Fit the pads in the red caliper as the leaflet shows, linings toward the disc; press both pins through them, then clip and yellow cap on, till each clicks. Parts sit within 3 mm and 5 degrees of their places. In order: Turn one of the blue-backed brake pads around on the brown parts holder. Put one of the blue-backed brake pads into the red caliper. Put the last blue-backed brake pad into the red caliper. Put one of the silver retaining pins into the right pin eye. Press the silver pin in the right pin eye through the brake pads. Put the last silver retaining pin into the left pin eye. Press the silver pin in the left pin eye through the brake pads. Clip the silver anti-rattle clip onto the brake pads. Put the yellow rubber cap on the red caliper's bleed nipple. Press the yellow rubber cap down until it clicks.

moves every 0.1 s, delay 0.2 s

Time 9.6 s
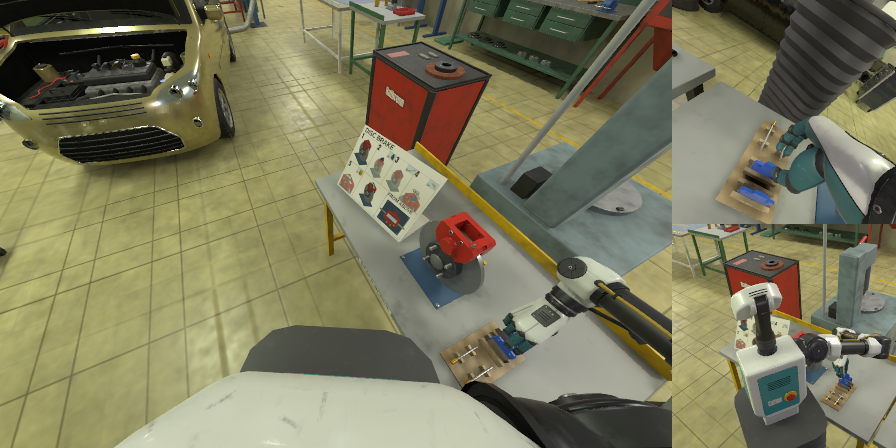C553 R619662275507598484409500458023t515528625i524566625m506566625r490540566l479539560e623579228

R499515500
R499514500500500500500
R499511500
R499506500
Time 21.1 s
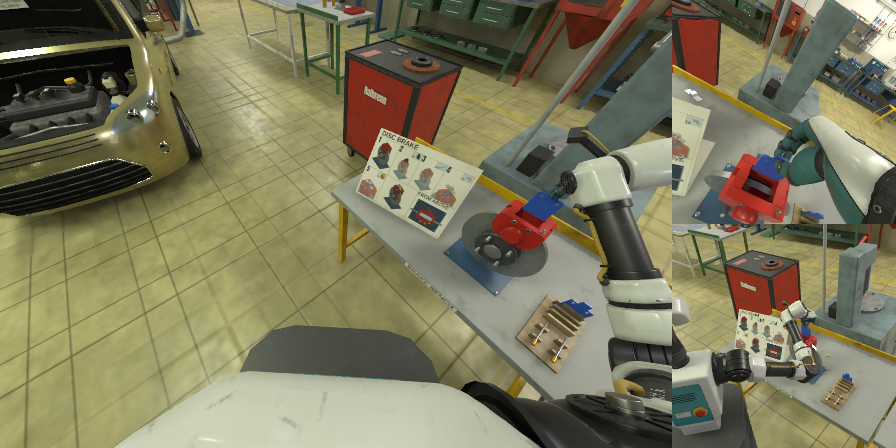C553 R642605352495598520579492561000t514540624i523554625m506554624r490543556l478542551e614594254

R499523500
R499523500
R499524499t502517494i499492497m500494498
R499529499t503519493i499493498m500493499
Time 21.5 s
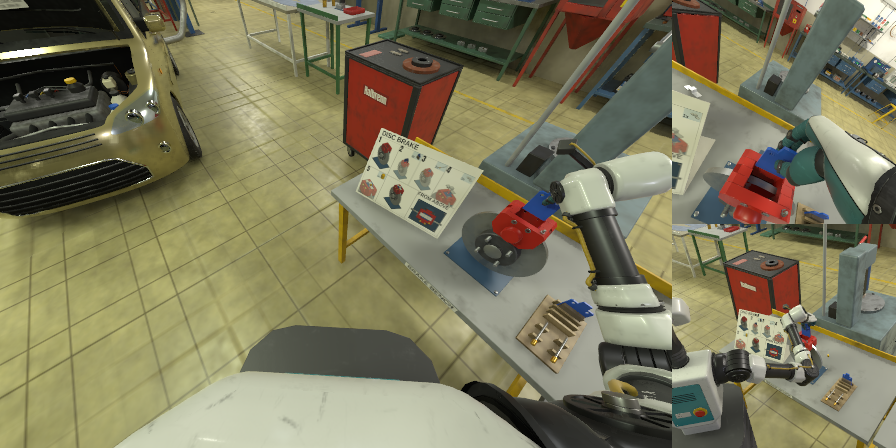C553 R642611352495598520579491561000t514539624i523553624m506554623r490543556l478542551e613596253

R500532500
R501533500
R501534501
R501535501
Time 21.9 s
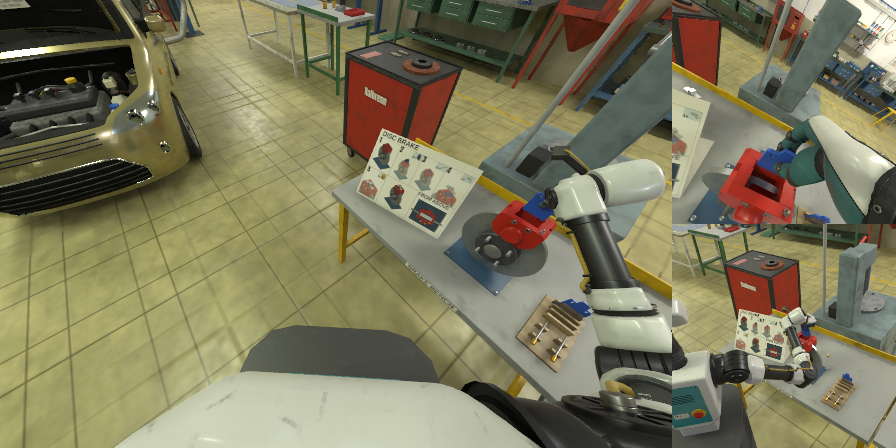C553 R643612354497597522578488561000t514535625i523550624m506551620r490543556l478542551e614598254

hold
hold
hold
R501530499
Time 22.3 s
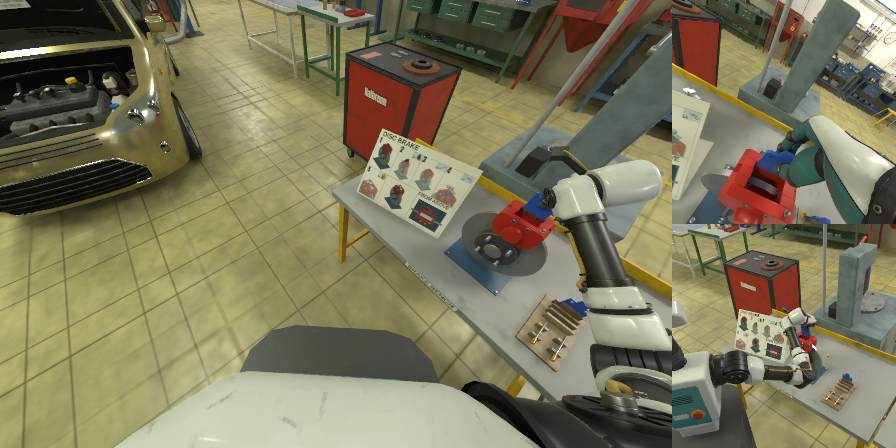C553 R643612354497597523578488561000t514534625i522549623m506549620r490543556l478542551e614598255

R500524499
R501512500
R501500500
R500490500
R498482499
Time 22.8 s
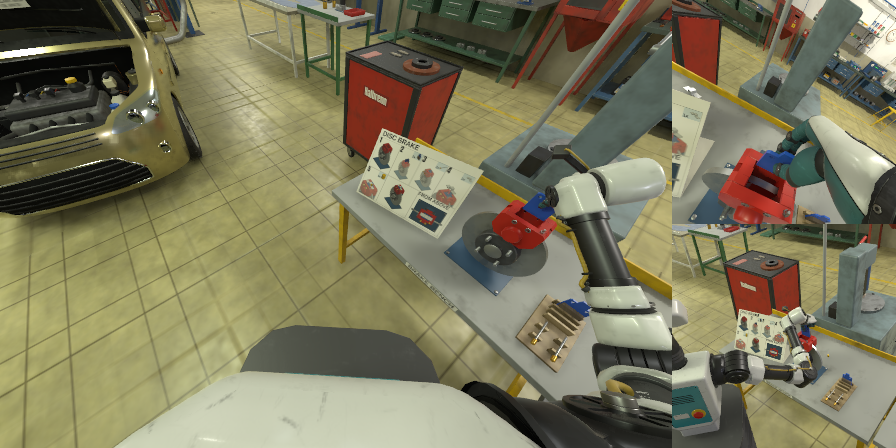C553 R642611352495598520579492561000t514535625i522550624m506550621r490543556l478542551e613597254

R496480498t502520492i499493496m499494497
R496485498t501518493i498491496m499492495
hold
hold
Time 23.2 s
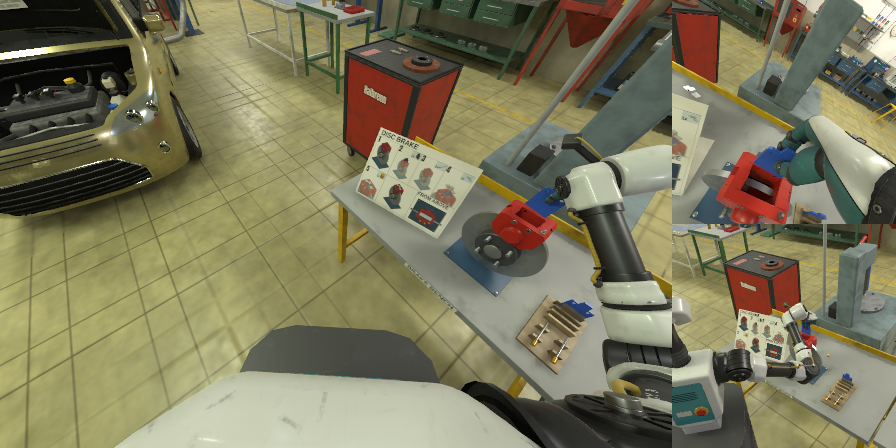C554 R641606351494598519579493560000t515538625i523553625m507553624r490543556l478542551e613594253

hold
hold
hold
Rm498491495
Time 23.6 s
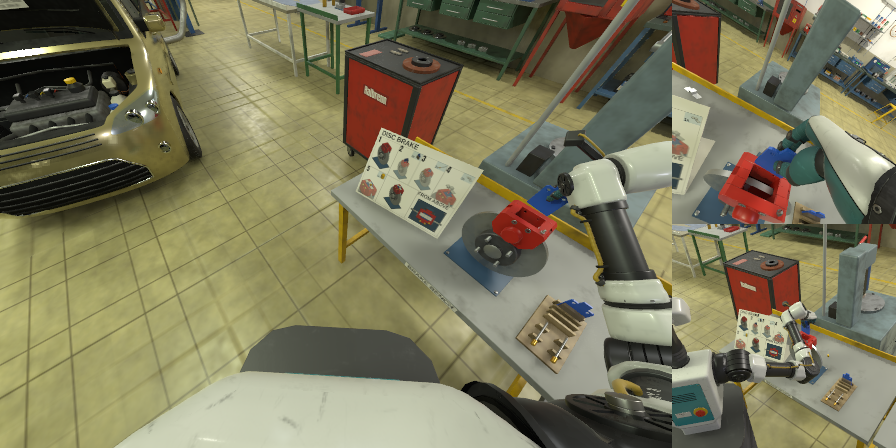C554 R641606352494598519579493560000t515538625i523553625m507552623r490543556l478542551e614594254

hold
hold
hold
R503497497500501499500
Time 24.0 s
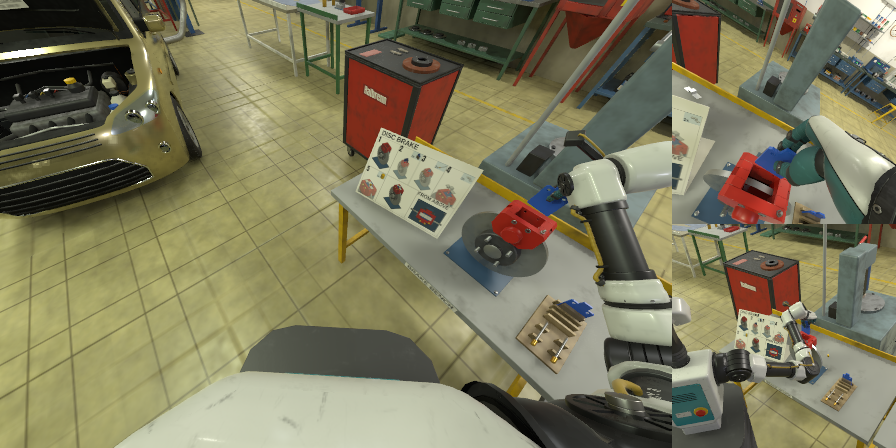C554 R641606352494598519579493560000t515538625i522553625m505552623r490543556l478542551e613594254

R509497494500502499500t501517494
R520497489499505498500
R531499484498507497500
R542503478497510495500
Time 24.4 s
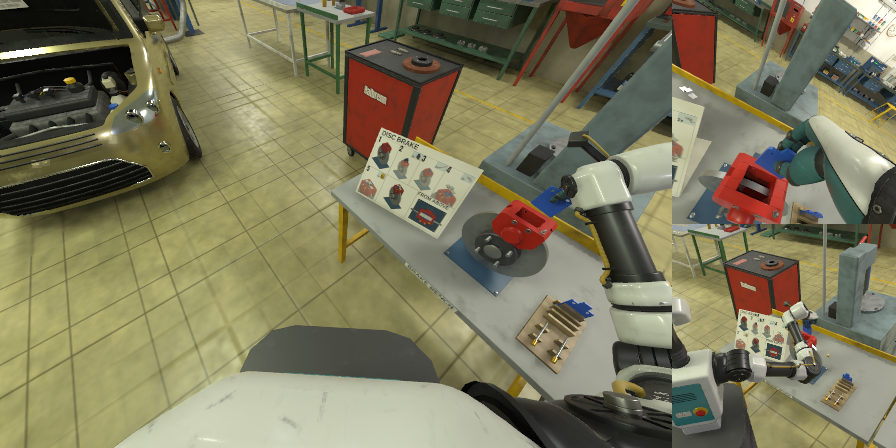C554 R646606349496598519581492558000t515537625i522553625m505552623r490543556l478542551e616591251

R549509473497511494500
R549518470498511495500i499492496m500490494
R545528467498510496500
R533540468498507498500
